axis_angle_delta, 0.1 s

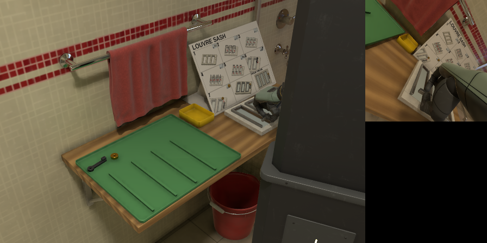R 494 224 49, 26 -3 -96, 54 84 12, 0, tips 22 45 128, 25 68 130, 8 54 76, -14 51 68. Base. Camera -752 54 832, 77 32 -55, 38 -93 0

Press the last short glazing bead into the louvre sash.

position: 0.0 0.0 -0.7; rotation: -0.41 -0.88 -0.22 0.3; thumb: 0.0 0.4 -0.2; index: 0.0 -0.4 -0.2; middle: 0.0 0.0 0.0; ring: 0.0 0.0 0.0
